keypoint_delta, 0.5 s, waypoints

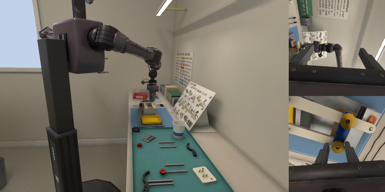R 71 362 1267, 0 100 0, -47 0 88, 36. L -334 108 1447, 100 0 4, 0 -100 0, 110. Base. Camera 1349, 0 26 97, 100 -2 0

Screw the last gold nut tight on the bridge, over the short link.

R499499501518500514482501484 L499500500 B500500500
